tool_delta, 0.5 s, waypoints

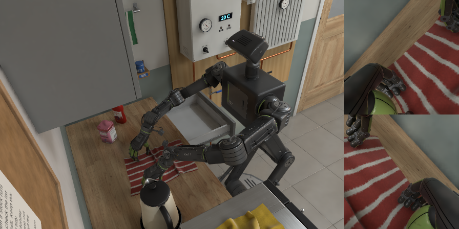R -266 1076 996, -3 100 -4, -73 -5 -68, 52, tips 16 10 123, 21 77 125, 4 78 125, -13 78 122, -27 80 109. L -191 1076 818, -1 100 -1, 99 1 16, 37, tips 15 -20 125, 21 -72 125, 4 -72 126, -13 -73 122, -28 -75 109. Base. Camera 2002, -6 62 78, 100 9 0

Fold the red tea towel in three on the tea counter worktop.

R499499502502500500465t500518499i500492498m500495499r500496500l500496500 L500501504502500500501t500502500i500500500m500499500r500500500l500500500 B500500500
